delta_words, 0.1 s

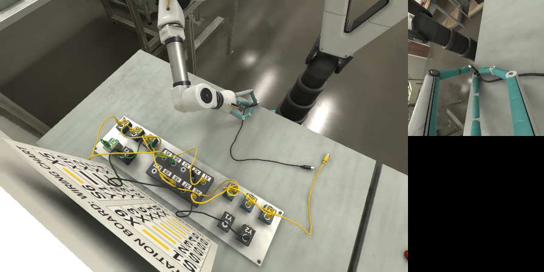R 179 673 486, 71 62 35, -55 79 -28, 22, tips 0 -22 199, 13 7 200, -13 7 199. Base. Camera 688, -2 89 46, 100 2 0

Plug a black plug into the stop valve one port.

R right 0 open 2t500500500i500503500m499502501
